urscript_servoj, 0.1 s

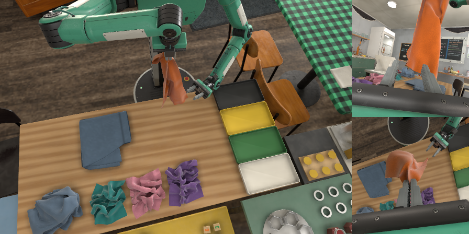R joints 116 32 -86 100 -55 104 -96, 481 -102 573, -17 3 -98, 17 99 0, 3. L joints 3 32 -49 99 5 40 -159, 450 34 178, 45 -79 42, -87 -50 0, 46. Torso joints 777. Base. Camera 1034 -239 1293, -39 13 -91, 25 97 3
servoj([2.0172, 0.5542, -1.4968, 1.7496, -0.9575, 1.8203, -1.6683]) # right
rq_move(248) # right
servoj([0.0584, 0.5654, -0.8467, 1.7295, 0.0862, 0.7049, -2.7821]) # left
rq_move(149) # left
set_torso([0.777])
set_base([0.000, 0.000, 0.0000])

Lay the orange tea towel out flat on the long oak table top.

servoj([2.0176, 0.5538, -1.4964, 1.7482, -0.9569, 1.8215, -1.6695]) # right
rq_move(247) # right
servoj([0.0597, 0.5268, -0.8081, 1.7258, 0.0182, 0.6776, -2.7181]) # left
